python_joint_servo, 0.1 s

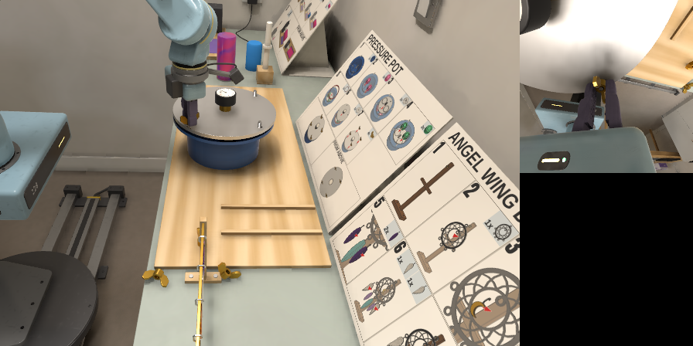R joints -12 25 -19 111 -2 52 124, 516 -23 137, 0 0 -100, 47 -88 0, 14. Torso joints 448. Base. Camera 565 -737 549, 11 79 -60, 99 -8 8
arm.servo_j([-0.210, 0.442, -0.337, 1.944, -0.041, 0.913, 2.168])
arm.gripper.move(0.014)
torso.move(0.448)
base.move(0.000, 0.000, 0.000)

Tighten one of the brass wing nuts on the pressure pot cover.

arm.servo_j([-0.247, 0.445, -0.385, 1.946, -0.016, 0.919, 2.306])
arm.gripper.move(0.000)
